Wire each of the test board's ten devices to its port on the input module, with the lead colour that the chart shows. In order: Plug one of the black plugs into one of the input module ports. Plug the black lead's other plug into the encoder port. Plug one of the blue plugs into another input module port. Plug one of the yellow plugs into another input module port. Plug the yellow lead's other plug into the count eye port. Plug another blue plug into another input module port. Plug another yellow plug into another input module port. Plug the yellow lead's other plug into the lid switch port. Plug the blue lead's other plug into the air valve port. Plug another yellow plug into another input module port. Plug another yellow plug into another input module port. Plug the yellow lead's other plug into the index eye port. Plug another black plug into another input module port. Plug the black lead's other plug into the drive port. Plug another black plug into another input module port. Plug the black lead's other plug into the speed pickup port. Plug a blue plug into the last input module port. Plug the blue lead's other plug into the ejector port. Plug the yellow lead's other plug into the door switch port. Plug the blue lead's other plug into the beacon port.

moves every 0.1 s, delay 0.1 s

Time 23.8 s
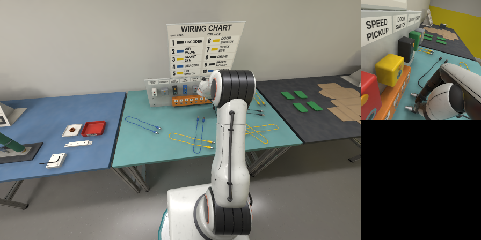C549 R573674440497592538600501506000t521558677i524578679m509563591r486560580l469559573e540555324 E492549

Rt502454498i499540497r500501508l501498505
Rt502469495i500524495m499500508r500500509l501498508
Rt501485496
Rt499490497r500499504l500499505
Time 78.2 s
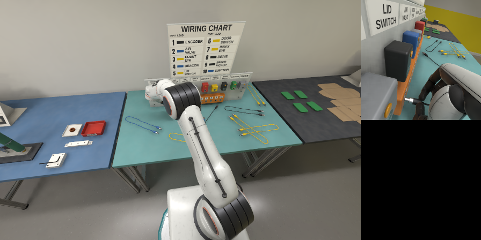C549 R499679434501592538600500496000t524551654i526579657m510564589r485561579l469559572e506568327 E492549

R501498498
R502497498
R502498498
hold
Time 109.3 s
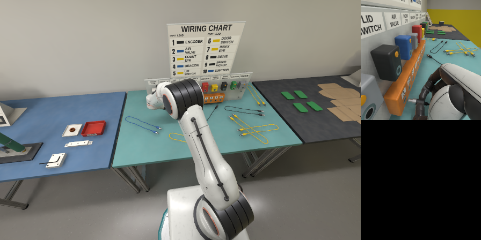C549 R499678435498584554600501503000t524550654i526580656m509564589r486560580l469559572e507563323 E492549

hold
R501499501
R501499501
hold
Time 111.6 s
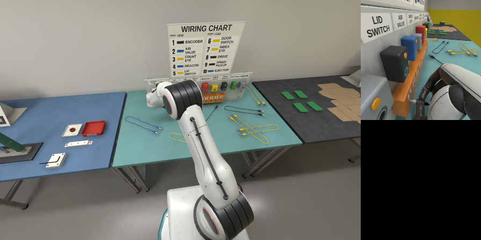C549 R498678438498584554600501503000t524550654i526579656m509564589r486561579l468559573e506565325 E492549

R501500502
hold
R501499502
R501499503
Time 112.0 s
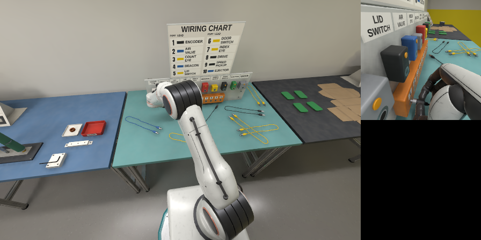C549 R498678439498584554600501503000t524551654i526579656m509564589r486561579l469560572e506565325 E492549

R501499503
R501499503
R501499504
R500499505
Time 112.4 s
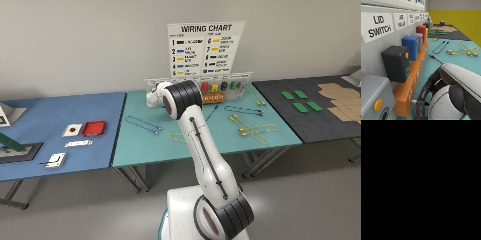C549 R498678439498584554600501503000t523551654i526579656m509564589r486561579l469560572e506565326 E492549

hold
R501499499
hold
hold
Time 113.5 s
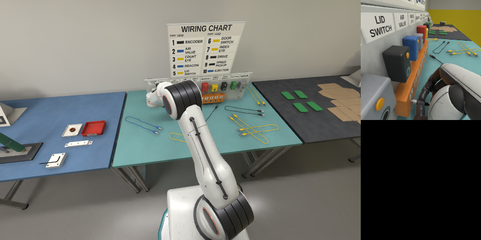C549 R498678439498584554600501503000t523551654i526579656m509564589r486561579l469560572e506566325 E492549

hold
R501499504
hold
R501498504
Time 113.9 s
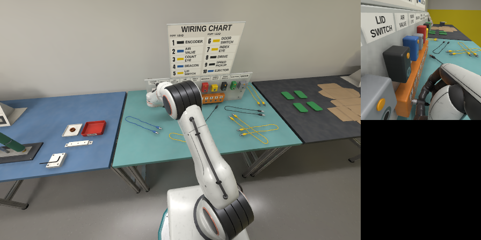C549 R498678440498584554600501503000t523551654i526579656m509564589r486561579l469560572e506566326 E492549

R501498504
hold
R501499503
R501499503
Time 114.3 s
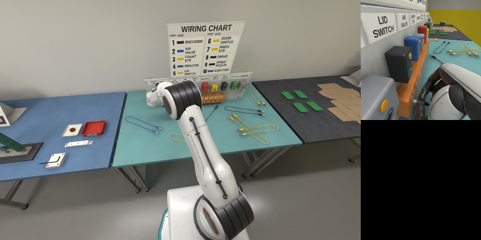C549 R498678441498584554600501503000t523551654i527579656m509564589r486561579l469560572e506566326 E492549

R501499504
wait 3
R501499503t506519491
R501499501
R502499498
R502499496
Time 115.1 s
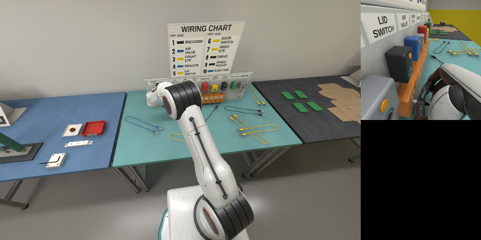C549 R498678440497584554600501504000t524551654i527579657m509564589r486561579l469560572e506566326 E492549

R502499495500501500500
R502499494
R502499496
hold
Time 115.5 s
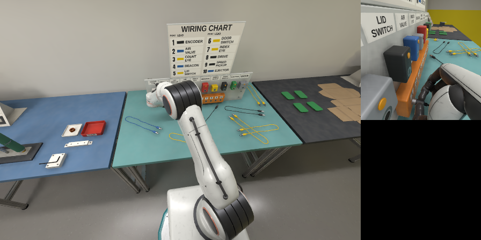C549 R498678439498584554600501503000t525550655i527578657m509564589r486561579l469560572e506566325 E492549

hold
hold
hold
R501499499500500500500
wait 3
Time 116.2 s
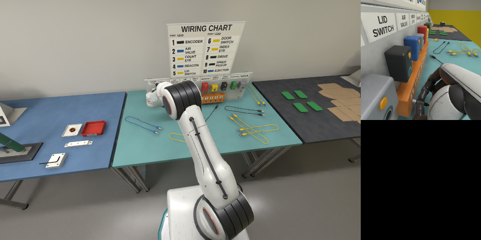C549 R498678440498584554600500504000t525551655i527579657m509564589r486561579l469560572e506566325 E492549

R501499499
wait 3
R501499499500500500500t504514493i502488494
Rt501505498i500496498
Rt500499500i500501500
Rt500499500
Rt500498500i500502500
Rt500498500i500502500
Rt500494500i499507499m500499502r500499502l500499502
Rt500491500i498511499m500499508l500500504
Rt500495500i499508500m500499508r500497508l500499505
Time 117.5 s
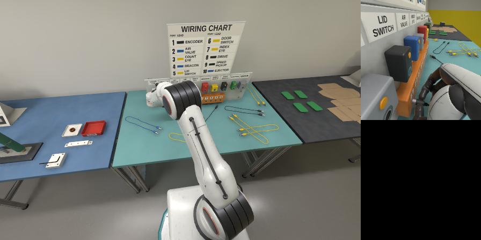C549 R498678440498584554600500503008t525545655i526585657m509563591r486560581l469559574e506566326 E492549

Rt500499500i499503500m499500509r500498505l501497508
Rm499500508r500496506
Rm500500507r500498505l501499503
Rm500500503l501500502
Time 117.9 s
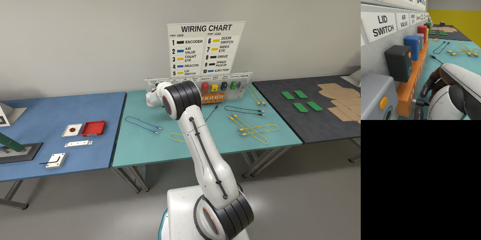C549 R498678440498584554600500503013t525542655i525591657m509562602r486556588l469556582e506566326 E492549

Rm500500502r500500503l501500502
Rr500501502
Rr500501502l500499502
Rr500501502
R501497498
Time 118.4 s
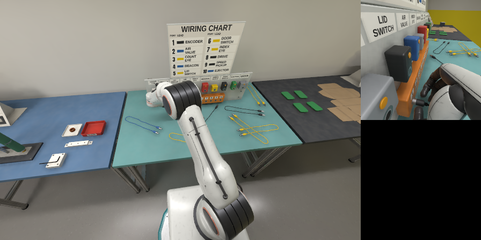C549 R498678440498584554600500503013t525542655i525591657m509562605r486557593l469555585e506566326 E492549

R503489494
R506480488
R512474483
R520474479
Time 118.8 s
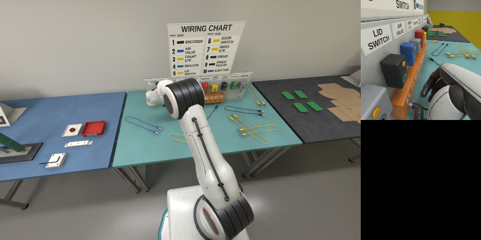C549 R500671435498584554600500504013t525542655i525591657m509562605r486557594l469555585e509559320 E492549

R527477478
R531481480499501500500
R535485485
R539489490499502500500
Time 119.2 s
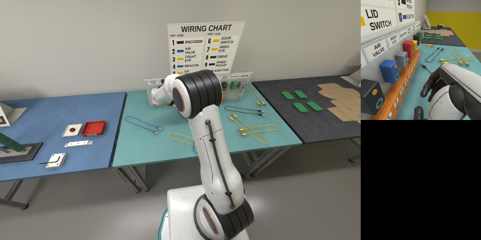C549 R513663427498584554600501503013t525542655i525591657m509562605r486557594l469555585e517549312 E492549

R541495496499504500500
R541499501500505500500
R541501505500505500500
R543503507500505500500
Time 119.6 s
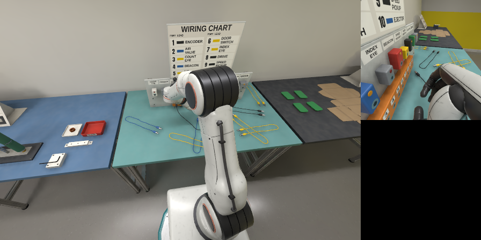C549 R531662427500584553600501498013t525542655i525591657m509562605r486557594l469555585e523547311 E492549

R543503508500505499500
R542502507500505499500
R541502506500505499500
R541503505501505500500
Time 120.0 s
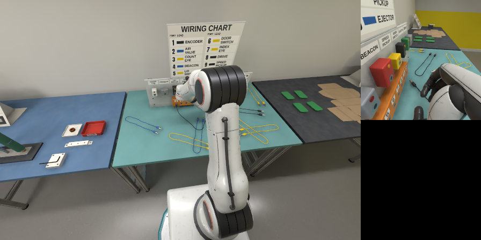C549 R550664431504585553600501491013t525542655i525591657m509562605r486557594l469555585e529548315 E492549

R540502505501505500500
R540502507500505499500
R539508510500504499500
R536516513500503499500
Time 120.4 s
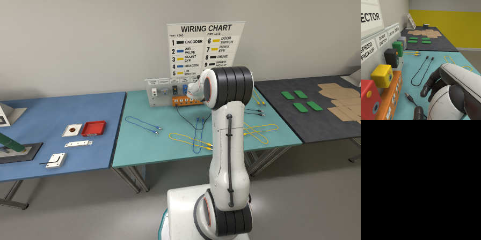C549 R565665434507585553599501485013t525542655i525591657m509562605r486557594l469555585e533550318 E492549

R529522517501502499500
R522525518
R514521514
R509514509
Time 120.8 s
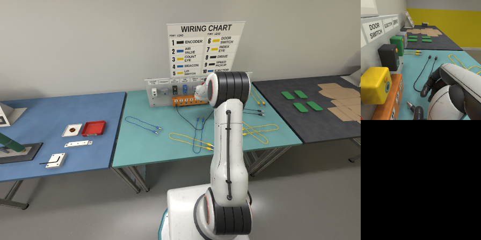C549 R578676441509585552598501483013t525542655i525591657m509562605r486557594l469555585e538558327 E492549

R503506504
hold
hold
hold
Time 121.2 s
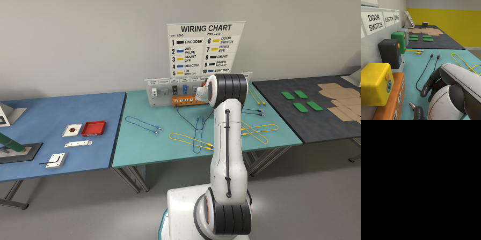C549 R579678443509584553598500482013t525542655i525591657m509562605r486557594l469555585e539561330 E492549

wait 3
R499500498
hold
R500499499
hold
hold
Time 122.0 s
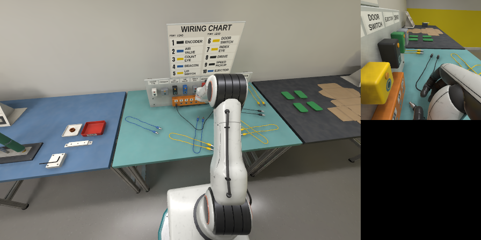C549 R579678443509584553598500482013t525542655i525591657m509562605r486557594l469555585e539561330 E492549

R499502500
R499506501
R498509502
R498510503
R498511503500499500500
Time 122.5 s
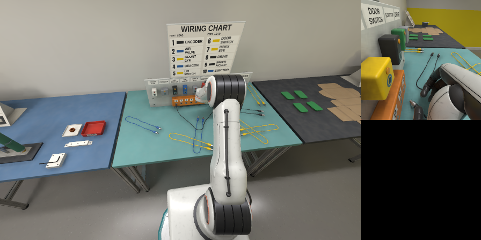C549 R578682444509585553598500482013t525542655i525591657m509562605r486557594l469555585e539564332 E492549

R499512501
R500509500
R500506499
hold
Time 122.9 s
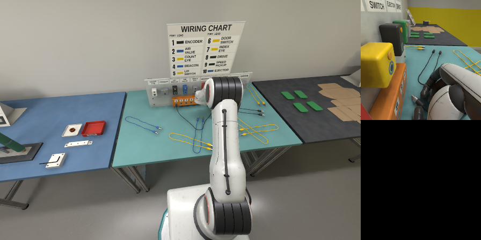C549 R578686445509585553599500483013t525542655i525591657m509562605r486557594l469555585e539566334 E492549

hold
R500499499
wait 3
R500500500
hold
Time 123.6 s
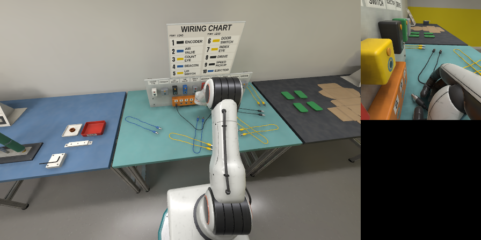C549 R578687445509585553599500483013t525542655i525591657m509562605r486557594l469555585e539567335 E492549

R500501500
R500501500
R500502499
R500499499
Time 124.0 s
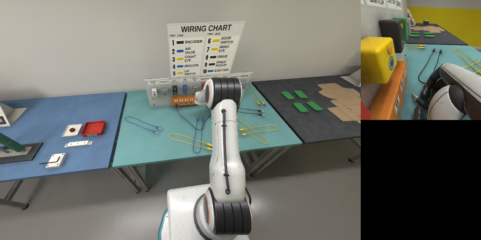C549 R578688445509585553599500483013t525542655i525591656m509562605r486557594l469555585e539567335 E492549

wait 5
Rt500501500i500499500
Rt499505500i500495500
R500500499
Ri501495500
R500501499t500502500i501495500
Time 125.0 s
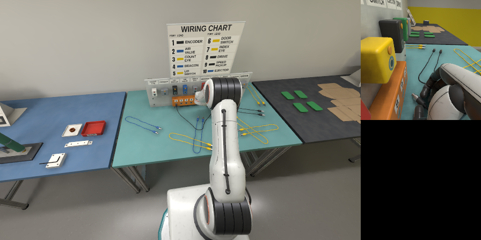C549 R578688445509585553599500483007t525546655i525587657m509562605r486557594l469555585e539567335 E492549

Rt500502500i501495500
Rt499502500i500495500
Rt500499499i500499499
Rt500501499i500498498m500500498r500500498l501501497
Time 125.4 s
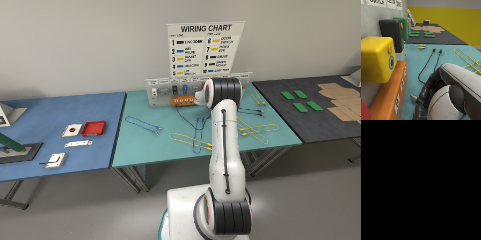C549 R578688445508585553599501483003t525548655i526582657m509562605r486557594l469555585e539567335 E492549

Rt500504498i500496497m500500495r500500496l501501496
R500499499r500500496
Rt500505499i501496499m500500495r500500496l501501496
R500500499t500502500i500498500m500500496r500500496
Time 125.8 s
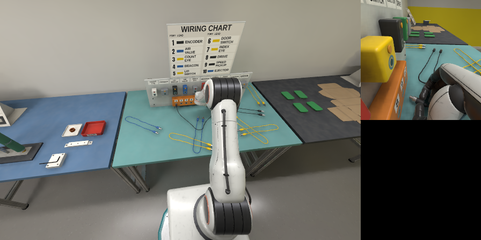C549 R578688445509585553599500483001t525549653i526581655m509562600r486557590l470556581e539567335 E492549

Rt500501500i500499500m500500496r500500496l501501497
Rm500500496r500501496l500501497
Rt500502499i500498499m500500496l500501497
Rt500503499i500497499m500501496r499501497l500501497
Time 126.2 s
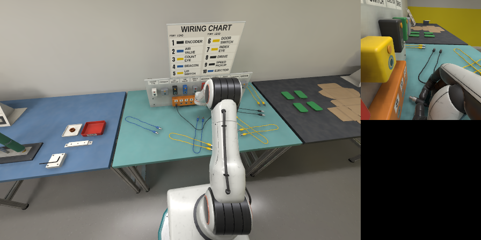C549 R578688445509585553599500483001t525549654i526581656m509562595r486557585l470558577e539567335 E492549

Rm500501497r499501497l500501497
Rt500504499i501496499m500501497
Ri501496498r500502498l500501498
Rm500501498r500502498
